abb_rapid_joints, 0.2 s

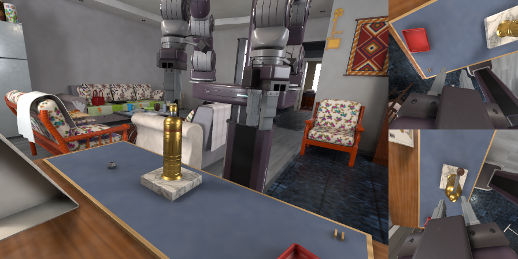R joints -25 36 2 92 0 49 91, 469 11 294, 0 0 -100, -92 -39 0, 39. L joints 8 22 22 97 -1 39 -38, 450 262 254, 0 0 -100, -51 -86 0, 35. Torso joints 789. Base. Camera 894 413 344, -78 -58 -25, -61 79 5
T_ROB_R: MoveAbsJ [-24.5,35.7,2.4,92.3,0.4,49.2,91.3], vmax, fine, tool0;
T_ROB_R: g_MoveTo 38.5;
T_ROB_L: MoveAbsJ [8.4,22.0,22.5,96.5,-1.3,38.9,-38.1], vmax, fine, tool0;
T_ROB_L: g_MoveTo 35.2;
Set_torso [788.7];
Set_base [0.0,0.0,0.0];

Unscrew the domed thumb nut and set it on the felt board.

T_ROB_R: MoveAbsJ [-24.4,35.8,2.3,92.1,0.4,49.3,91.2], vmax, fine, tool0;
T_ROB_L: MoveAbsJ [8.4,21.9,22.6,96.6,-1.3,38.7,-38.1], vmax, fine, tool0;
Set_base [0.0,-0.1,0.0];
